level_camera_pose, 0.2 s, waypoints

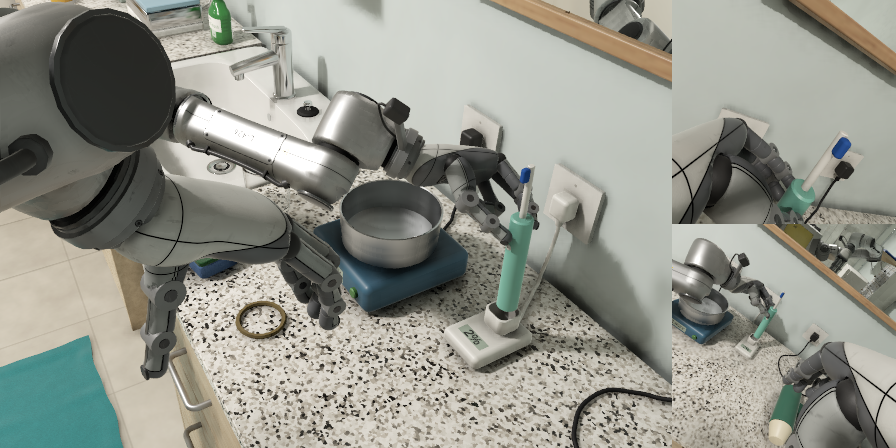R -73 340 329, 0 100 0, 88 0 48, 104, tips 9 -10 133, 25 112 135, 7 113 135, -11 113 131. L 215 473 616, 49 46 -74, -83 0 -56, 19, tips 15 -31 134, 25 -67 136, 7 -65 135, -11 -46 60. Camera 653, 0 61 80, 100 0 0
R482585332500600500588500548104t500500500i500500500m500500500r500500500 L554618404549546426417500444019t500500500i500500500m500500500r500500500

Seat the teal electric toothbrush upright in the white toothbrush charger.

L554618404549546426417500444004t502474490i498515495m499511495
